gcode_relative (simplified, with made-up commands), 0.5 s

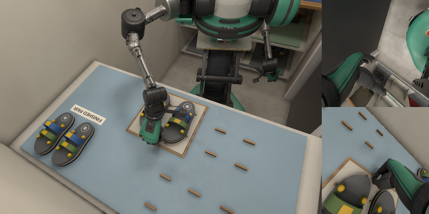R 643 -241 886, -25 7 -97, 93 -26 -26, 0, tips 12 42 124, 18 48 125, 6 45 64, -10 42 57, -22 42 52. L 12 275 653, -77 -19 -61, -25 -78 57, 96, tips 15 12 123, 21 -106 124, 4 -106 125, -13 -107 122, -28 -104 102. Base. Camera 969 -100 1596, -55 -19 -81, -18 98 -10

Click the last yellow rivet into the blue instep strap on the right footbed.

T1 G91 G1 X-6.6 Y-33.7 Z52.6 A-0.1 B-0.6 C0.2 S0.0
T1 M100 (thumb) -4.4 -24.6 16.5
T1 M100 (index) -6.2 26.2 19.4
T1 M100 (middle) 0.0 -0.5 3.8
T1 M100 (ring) 0.1 -1.9 3.1
T1 M100 (little) 0.2 -1.3 2.6
